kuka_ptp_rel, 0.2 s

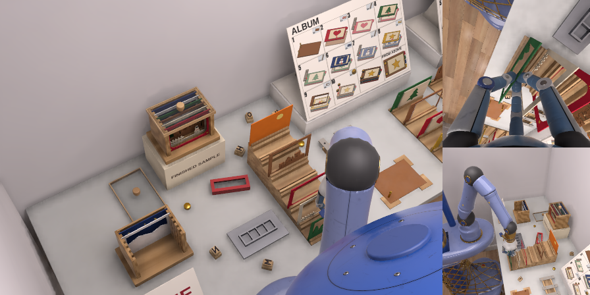R joints 30 15 -19 131 5 36 -45, 271 -246 110, -4 0 -100, 99 -14 -4, 0, tips 0 -8 147, 5 4 146, -6 4 146. Torso joints 530. Base. Camera -142 461 1424, 47 -37 -80, -63 -78 0

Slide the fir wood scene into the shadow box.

PTP_REL {A1 -0.15, A2 -0.96, A3 -0.28, A4 -0.37, A5 -0.57, A6 1.27, A7 0.33}
GRIP(1.9)
SET_middle({middle_x -0.9, middle_y -0.6, middle_z 0.1})
